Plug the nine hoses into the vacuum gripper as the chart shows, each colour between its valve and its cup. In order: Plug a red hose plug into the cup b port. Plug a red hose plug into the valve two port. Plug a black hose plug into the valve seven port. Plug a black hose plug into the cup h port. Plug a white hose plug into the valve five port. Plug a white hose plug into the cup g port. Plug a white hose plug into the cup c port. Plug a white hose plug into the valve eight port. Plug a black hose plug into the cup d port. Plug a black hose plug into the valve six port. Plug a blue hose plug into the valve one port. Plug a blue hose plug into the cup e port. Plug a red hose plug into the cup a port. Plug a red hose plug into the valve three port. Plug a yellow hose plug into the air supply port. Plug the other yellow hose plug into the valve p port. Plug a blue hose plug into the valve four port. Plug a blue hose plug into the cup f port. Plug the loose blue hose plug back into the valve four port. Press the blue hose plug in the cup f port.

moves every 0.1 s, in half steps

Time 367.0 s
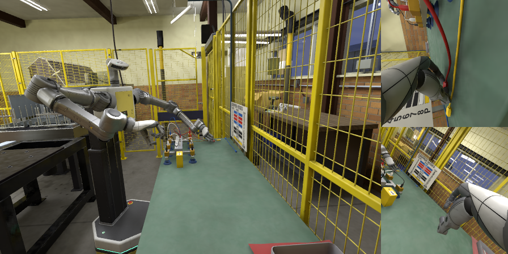C513 R460560463543588521579452539012t516530623i518571624m507547581r489543572e341497457 L545624657575563480524503597002t517464621i519439622m507452569r489455561e448551728

L498458501t500492498i501507497r500499499
L496450501t500496499i500504499
L497458503t500496499
L500478502
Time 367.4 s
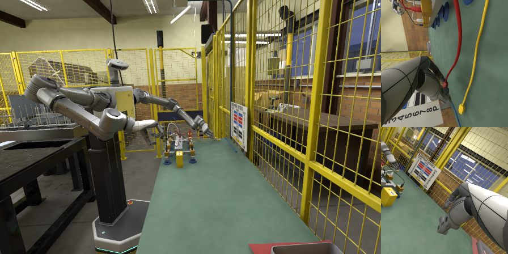C513 R459560463543588521579452539012t516530623i518571624m507547581r489543572e341496457 L545615657575563480524502597003t517464622i519438623m507452567r489454560e448545731

Li501505497
hold
hold
hold
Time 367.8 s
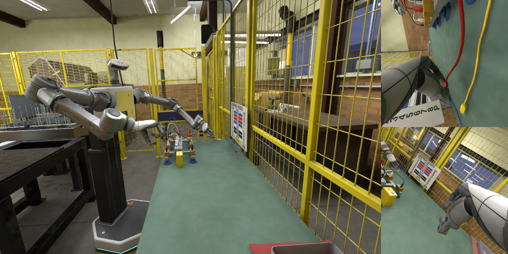C513 R460560463543588521579452539012t516530623i518571624m507547581r489543572e341497457 L545615657575563480524503597003t517464622i519438623m507452567r489454560e448544731

hold
hold
L492482500498490501500
L484466498495480503500
